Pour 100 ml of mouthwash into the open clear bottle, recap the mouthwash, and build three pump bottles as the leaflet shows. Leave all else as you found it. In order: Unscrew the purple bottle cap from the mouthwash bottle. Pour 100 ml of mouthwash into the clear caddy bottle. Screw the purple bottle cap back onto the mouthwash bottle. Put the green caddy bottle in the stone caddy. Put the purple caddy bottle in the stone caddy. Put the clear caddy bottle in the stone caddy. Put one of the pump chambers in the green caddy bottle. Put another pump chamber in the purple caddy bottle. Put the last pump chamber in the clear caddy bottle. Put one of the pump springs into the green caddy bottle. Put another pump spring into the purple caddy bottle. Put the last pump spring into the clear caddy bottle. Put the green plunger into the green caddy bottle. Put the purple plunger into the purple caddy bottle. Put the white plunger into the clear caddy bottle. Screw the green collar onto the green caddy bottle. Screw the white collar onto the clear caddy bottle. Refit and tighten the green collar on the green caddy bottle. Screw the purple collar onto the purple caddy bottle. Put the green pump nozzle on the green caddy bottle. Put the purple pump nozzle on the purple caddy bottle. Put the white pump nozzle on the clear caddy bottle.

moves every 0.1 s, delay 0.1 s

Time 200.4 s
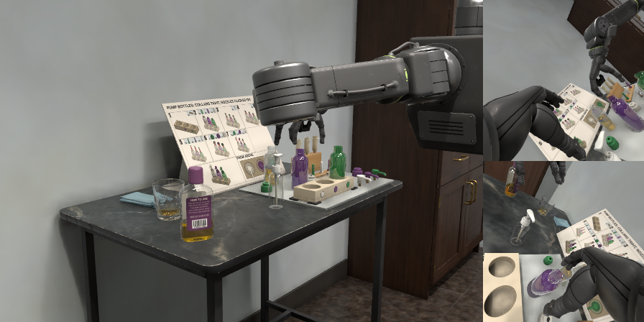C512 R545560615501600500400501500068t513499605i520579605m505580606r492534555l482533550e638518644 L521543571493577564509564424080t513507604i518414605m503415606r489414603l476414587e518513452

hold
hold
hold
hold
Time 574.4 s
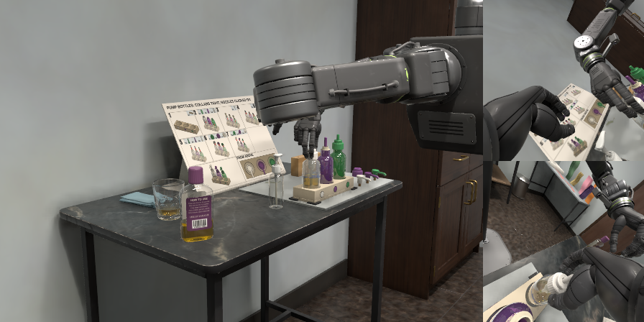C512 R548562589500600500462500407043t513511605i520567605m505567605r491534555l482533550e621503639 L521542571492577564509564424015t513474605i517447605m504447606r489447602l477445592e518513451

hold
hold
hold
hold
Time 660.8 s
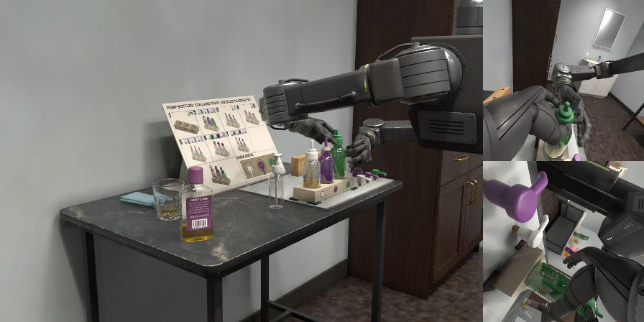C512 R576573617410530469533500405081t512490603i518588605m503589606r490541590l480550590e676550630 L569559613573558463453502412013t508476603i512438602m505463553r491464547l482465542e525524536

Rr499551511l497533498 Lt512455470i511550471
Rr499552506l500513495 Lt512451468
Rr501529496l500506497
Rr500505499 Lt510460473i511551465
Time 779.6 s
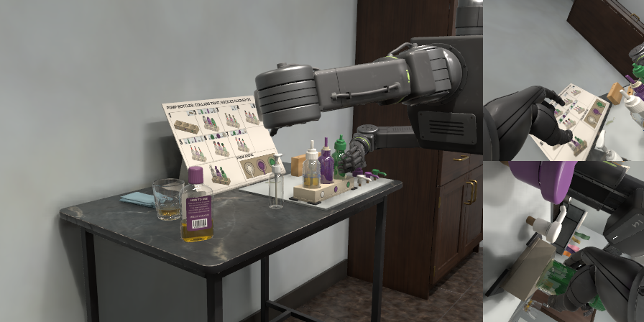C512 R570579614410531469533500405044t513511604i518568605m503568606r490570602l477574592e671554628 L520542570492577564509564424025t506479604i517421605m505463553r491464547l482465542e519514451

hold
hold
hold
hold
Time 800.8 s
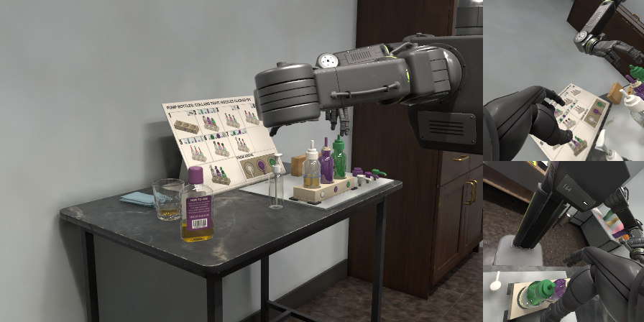C512 R570550614500600500515500401081t513489603i520589604m505589606r492533556l482532550e636495643 L520542570492577564509564424025t506479604i517421605m505463553r491464547l482465542e519514451

hold
hold
hold
hold
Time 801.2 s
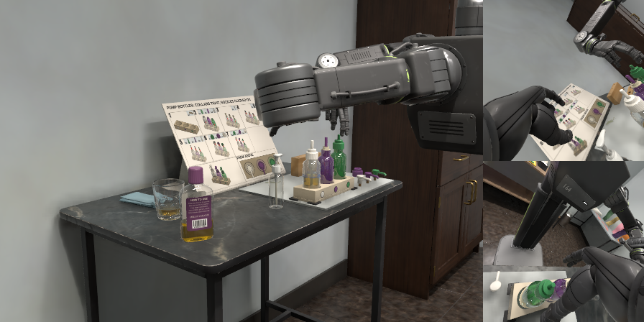C512 R570550614500600500515500401081t513489603i520589604m505589606r492533556l482532550e636495643 L520542570492577564509564424025t506479604i517421605m505463553r491464547l482465542e519514451

hold
hold
hold
hold
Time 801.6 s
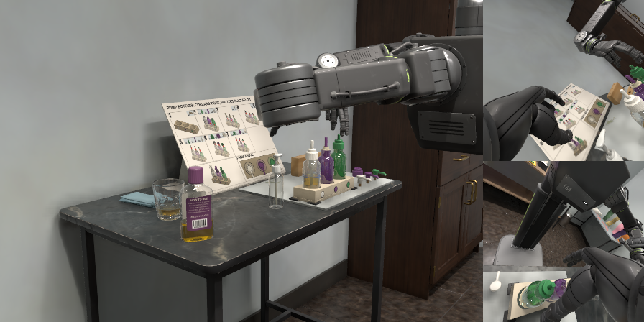C512 R570550614500600500515500401081t513489603i520589604m505589606r492533556l482532550e636495643 L520542570492577564509564424025t506479604i517421605m505463553r491464547l482465542e519514451

hold
hold
hold
hold
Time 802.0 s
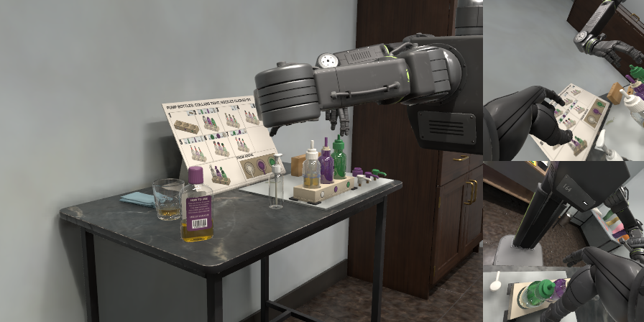C512 R570550614500600500515500401081t513489603i520589604m505589606r492533556l482532550e636495643 L520542570492577564509564424025t506479604i517421605m505463553r491464547l482465542e519514451

hold
hold
hold
hold
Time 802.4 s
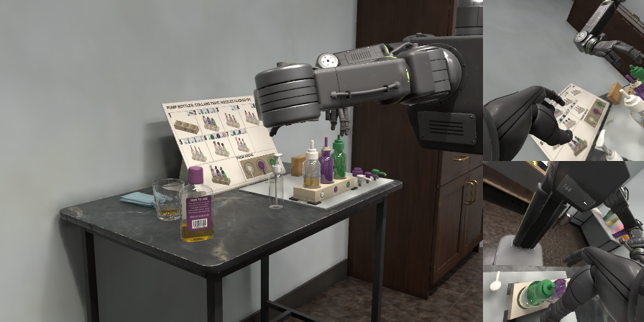C512 R570550614500600500515500401081t513489603i520589604m505589606r492533556l482532550e636495643 L520542570492577564509564424025t506479604i517421605m505463553r491464547l482465542e519514451

hold
hold
hold
Rt500507502i500496501m500498500
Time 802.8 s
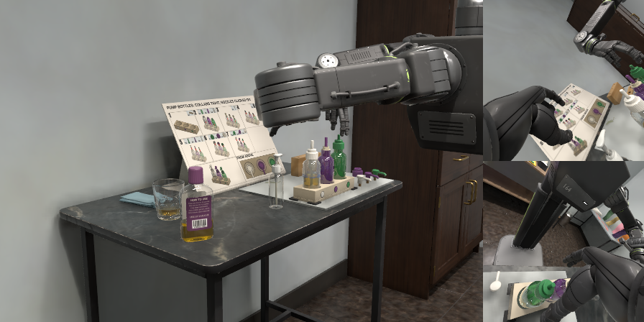C512 R570550614500600500515500401081t513489603i520589604m505589606r492533556l482532550e636495643 L520542570492577564509564424025t506479604i517421605m505463553r491464547l482465542e519514451

Rt500513502i500490501m500493500
Rt500516501i500486501m500489500
Ri500489500m500489500
Rt500508500i500490500m500489500
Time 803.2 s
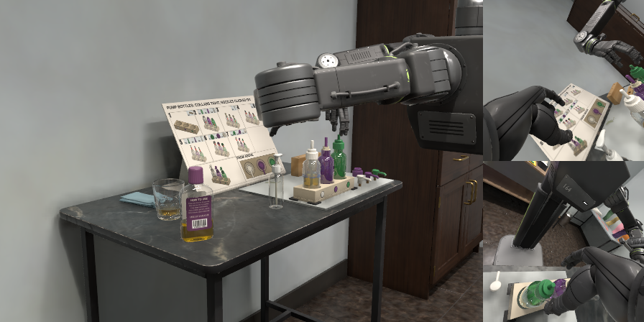C512 R570550614500600500515500401059t513505605i520575606m505579606r492533556l482532550e636495643 L520542570492577564509564424025t506479604i517421605m505463553r491464547l482465542e519514451

Rt500503500i500497500m500490500
Rt500503500i500496500m500495500
Rt500501500i500501500m500500499
Rt501514499i500494500m500496499r500501499l500501499
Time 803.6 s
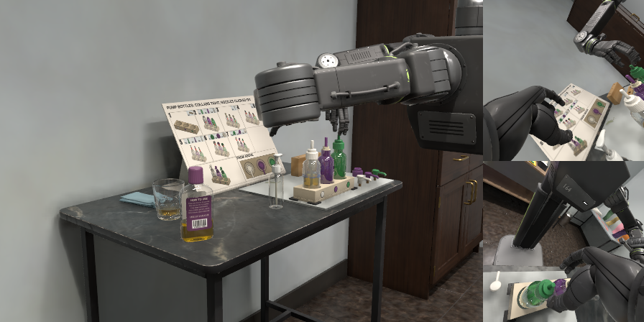C512 R570550614500600500515500401049t513509605i520570606m505571605r492533556l482532550e636495643 L520542570492577564509564424025t506479604i517421605m505463553r491464547l482465542e519514451

Rt500501500i500499500m500498500r500501500
Rt501512498i500493499m500492499r500500499
Rt499494500i500501500m500500501r500500501l500500501
Rm500501500
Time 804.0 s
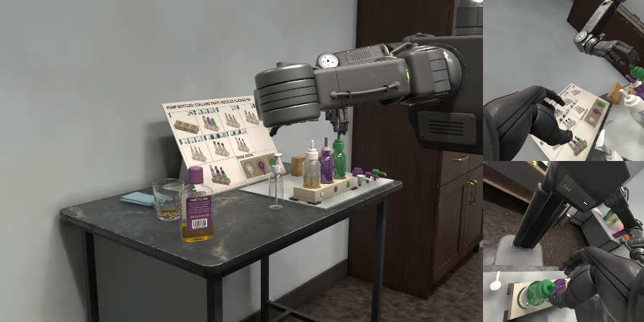C512 R570550614500600500515500401036t513517604i520565605m505566605r492534555l482533550e636495643 L520542570492577564509564424025t506479604i517421605m505463553r491464547l482465542e519514451

R502505500e497497499
R502512502t500497500e495495498
R502517502
R502519502
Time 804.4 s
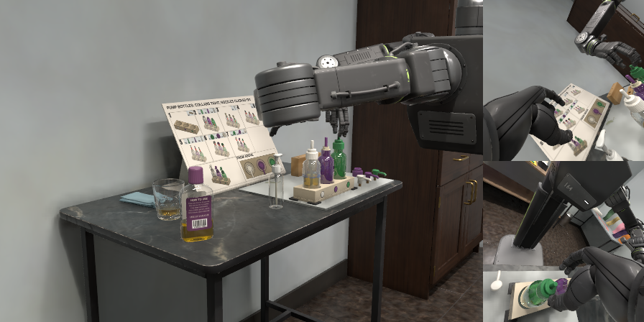C512 R570553615500600500516500401046t512510605i520568606m505568605r492534556l482533551e636494643 L520542570492577564509564424025t506479604i517421605m505463553r491464547l482465542e519514451

R502519501
R501519500
R501515499
hold
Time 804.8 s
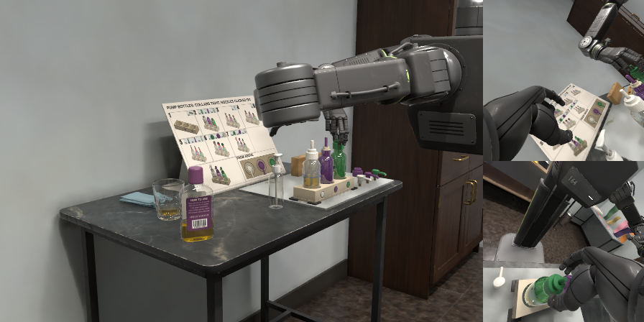C512 R571559615500600500515500401046t512510605i520568606m505568605r492534556l482533551e635496643 L520542570492577564509564424025t506479604i517421605m505463553r491464547l482465542e519514451

hold
R501500500500500500500
hold
hold
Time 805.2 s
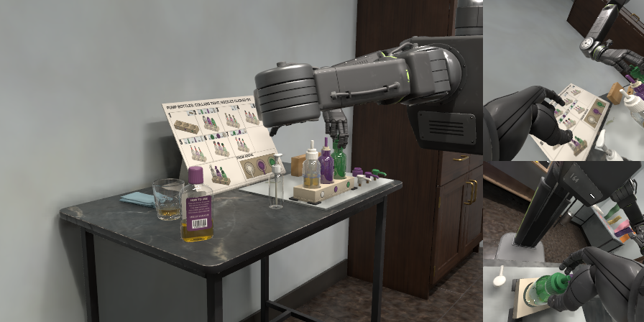C512 R571560615500600500515500401046t512510605i520568606m505568605r492534556l482533551e635497643 L520542570492577564509564424025t506479604i517421605m505463553r491464547l482465542e519514451

hold
hold
hold
hold
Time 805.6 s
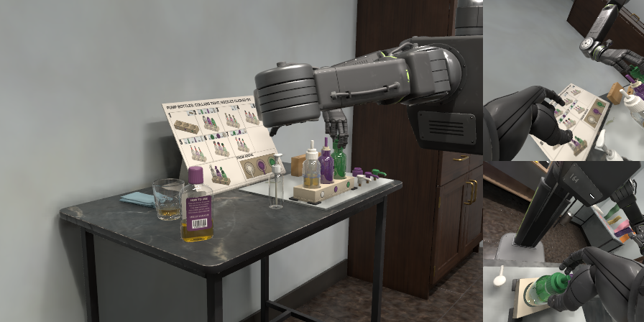C512 R571560615500600500515500401046t512510605i520568606m505568605r492534556l482533551e635497643 L520542570492577564509564424025t506479604i517421605m505463553r491464547l482465542e519514451

hold
hold
hold
hold
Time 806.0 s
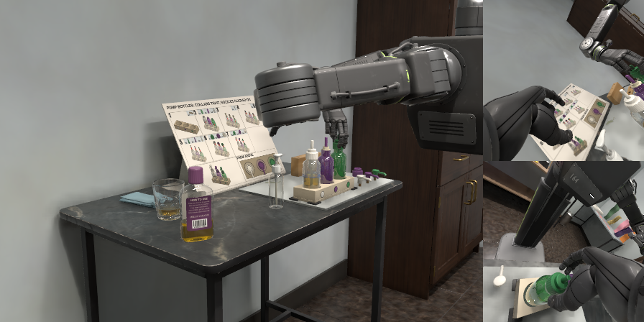C512 R570560615500600500515500401046t512510605i520568606m505568605r492534556l482533551e635497643 L520542570492577564509564424025t506479604i517421605m505463553r491464547l482465542e519514451

hold
hold
R502500500t500505500i500496500m500496500
Rt500511500i500490500m500490500
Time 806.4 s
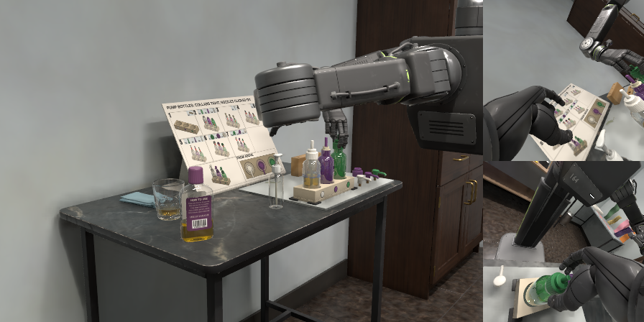C512 R571560615500600500515500401044t512511605i520568606m505568605r492534556l482533551e635497643 L520542570492577564509564424025t506479604i517421605m505463553r491464547l482465542e519514451

Rt500507499i500497499m500497499r500500499l500500499
Rt502525494i499488497m500489497r500500498l500500498
R501500500t500502500i500496500m500497500r500500499l500499500
R501501500t500500501i500499500m500500501
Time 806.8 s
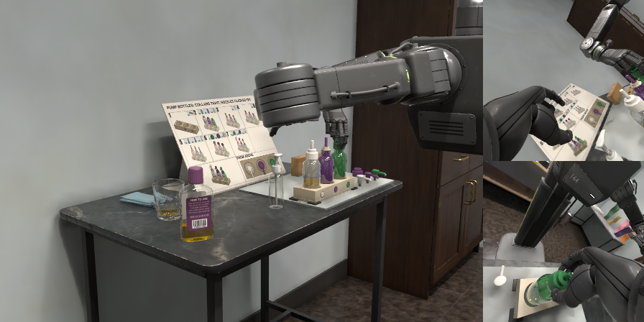C512 R571561615500600500515500401028t513521604i520561605m505561604r492534555l482533549e635497643 L520542570492577564509564424025t506479604i517421605m505463553r491464547l482465542e519514451

R501503500t502521493i499488497m500490497r500500499l500500499
R501505500500502500500t506542478i498479493m499481492r500500497l501500498
R501504500500511500500t508548469i497475490m499477489
R501503500500523500500t507545472l501501498e515497503
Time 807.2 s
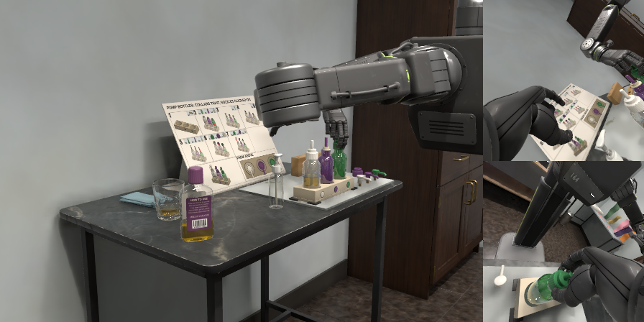C512 R571561615500600500512500401024t513523604i520560605m503559604r492534552l482532548e635497643 L520542570492577564509564424025t506479604i517421605m505463553r491464547l482465542e519514451

R501503500500539500500t507543473i497473490m501477489r500500498l501500498
R501503500500553500500t505539478i500476492m503480491r500500498
R501503500500563500500t502534483i500479494m503483493r500500498l500500498e544489503
R501504500500567501500t501528489i498484496m501486496r500500498l500500498e544489501
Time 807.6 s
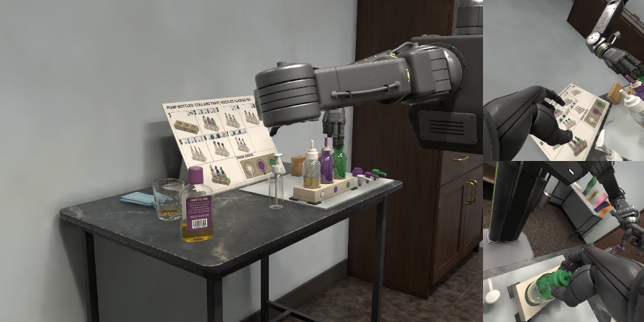C512 R571561615501600501463501407024t512522604i522559605m505559604r492534550l483533546e646495645 L520542570492577564509564424025t506479604i517421605m505463553r491464547l482465542e519514451

R501503500500564501500t502521493i497489497m500490497r500500498e537488499
R500503500499560502500t504514497i497493499m500493499r500501498l500501498
R500503499499556502500t504509498i498496499m500496499e515481495
R501503498499553501500t504508499i498497500m500498500e511494498
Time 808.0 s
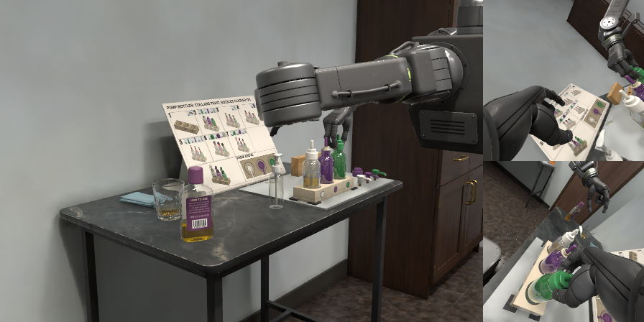C512 R571562616501600502412502452026t511520604i520559605m505559604r492534548l482534544e656489644 L520542570492577564509564424025t506479604i517421605m505463553r491464547l482465542e519514451

R501503498499551501500t503511498m500497500r499501499l500501499e508514502
R500502499500555502500t504519495i498492499m500493499l500501500
R499501501501562503500t506530488i498485496m500487495r500501500
R498500501501567503500t508535485i498482495m499484494e471513503
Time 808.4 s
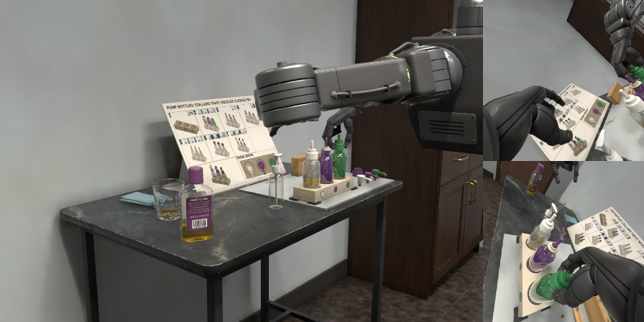C512 R571562615503600500400503509026t510521604i520560605m505560605r491535547l482535543e657493645 L520542570492577564509564424025t506479604i517421605m505463553r491464547l482465542e519514451

R498500501501570503500t507532486i498483495r500501500e451499498
R499500500501570503500t507530487m500486495e434478489
R499500500502569502500t507527490i497486496m500487496l500500499e423460478
R500500501502555501500t508521493i498489497m500490497r500500499e435461476
